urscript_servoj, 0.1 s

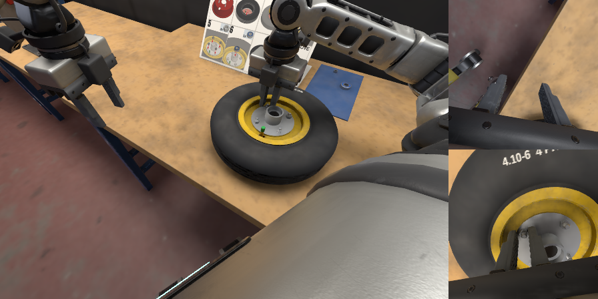R joints 45 71 -39 118 82 -103 106, 366 -337 89, 0 0 -100, -92 -40 0, 17. L joints 102 13 -95 81 -78 90 -72, 466 10 152, 0 0 -100, 65 -76 0, 50. Torso joints 346. Base. Head -32 54. Camera 102 -39 409, 50 -31 -81, -53 -85 0
servoj([0.7897, 1.2437, -0.6742, 2.0583, 1.4309, -1.8042, 1.8543]) # right
rq_move(216) # right
servoj([1.7809, 0.2246, -1.6594, 1.4165, -1.3633, 1.5644, -1.2500]) # left
rq_move(138) # left
set_torso([0.346])
set_base([0.000, 0.000, 0.0000])
set_head([-0.5572, 0.9429])

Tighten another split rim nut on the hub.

servoj([0.7953, 1.2489, -0.6848, 2.0607, 1.4320, -1.7960, 1.3676]) # right
set_base([0.000, 0.000, 0.0002])
